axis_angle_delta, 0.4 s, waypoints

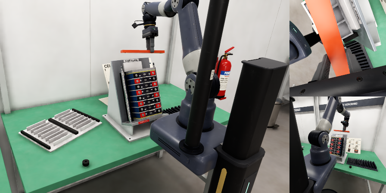R 516 -87 418, -31 10 -95, 92 -22 -33, 36. Base. Camera -502 746 704, 71 -58 -40, -60 -80 8

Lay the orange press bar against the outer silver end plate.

position: 0.2 4.0 -3.1; rotation: -0.02 0.39 0.92 12.1; gripper: 0.0
base: 0.0 0.0 0.0
